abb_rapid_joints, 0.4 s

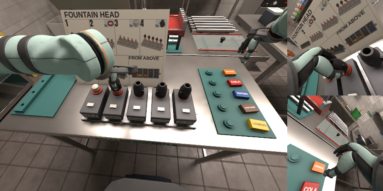R joints 100 78 -75 83 96 -77 70, 678 -371 116, 0 0 -100, 96 -26 0, 59, tips 13 3 105, 18 75 105, 4 75 105. L joints 103 65 -66 131 113 -128 151, 489 144 113, 1 0 -100, -94 -33 -1, 32, tips 13 -15 105, 17 -60 105, 3 -59 105. Torso joints 129. Base. Head 5 37. Camera 227 7 403, 59 7 -81, 9 -100 -3
T_ROB_R: MoveAbsJ [100.1,78.3,-75.5,82.7,95.6,-76.8,69.7], vmax, fine, tool0;
T_ROB_R: g_MoveTo 59.2;
T_ROB_R: Set_thumb [12.7,3.3,104.8];
T_ROB_R: Set_index [18.1,75.1,105.5];
T_ROB_R: Set_middle [3.8,75.0,105.3];
T_ROB_L: MoveAbsJ [102.7,64.7,-65.6,131.0,113.0,-128.3,150.9], vmax, fine, tool0;
T_ROB_L: g_MoveTo 32.2;
T_ROB_L: Set_thumb [13.2,-15.1,104.5];
T_ROB_L: Set_index [17.5,-60.5,105.4];
T_ROB_L: Set_middle [3.3,-59.4,105.3];
Set_torso [129.0];
Set_base [0.0,0.0,0.0];
Set_head [5.2,37.1];

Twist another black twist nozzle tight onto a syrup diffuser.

T_ROB_R: g_MoveTo 59.3;
T_ROB_R: Set_thumb [12.8,3.0,104.7];
T_ROB_R: Set_index [18.0,75.3,105.5];
T_ROB_R: Set_middle [3.8,74.9,105.3];
T_ROB_L: MoveAbsJ [100.8,64.2,-66.3,131.6,110.4,-127.6,151.3], vmax, fine, tool0;
T_ROB_L: g_MoveTo 17.2;
T_ROB_L: Set_thumb [14.2,-31.4,101.5];
T_ROB_L: Set_index [17.3,-49.6,102.5];
T_ROB_L: Set_middle [3.2,-54.4,103.3];
Set_base [0.1,-0.2,0.0];
